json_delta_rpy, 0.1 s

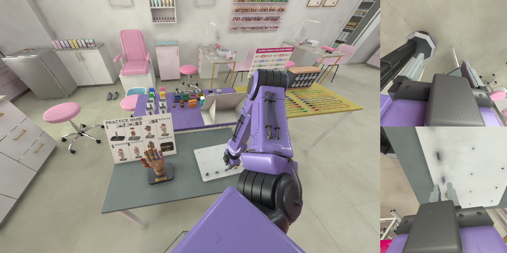R 240 -489 71, 0 0 -100, 88 -48 0, 19. L 298 439 369, 0 0 -100, 99 12 0, 94. Head -42 45. Camera 111 -54 801, 53 -47 -71, -67 -74 0

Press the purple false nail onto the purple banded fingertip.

{"right": {"position": {"x": -0.8, "y": 0.4, "z": -6.1}}}
